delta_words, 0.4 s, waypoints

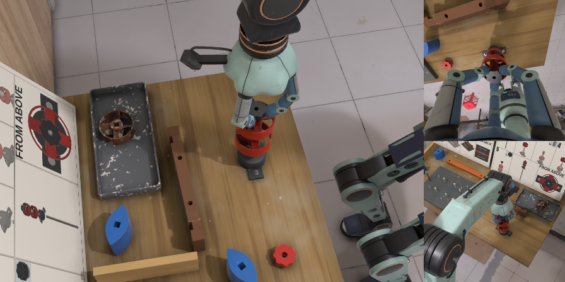R 57 680 457, 0 100 0, 50 0 86, 22, tips 0 -19 145, 17 9 146, -16 10 146. Base. Camera 1684, -1 86 51, 100 1 0

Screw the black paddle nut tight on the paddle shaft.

R right 1 down 1 near 1 cw 26 close 15t500519490i472490483m526483482 B500500500
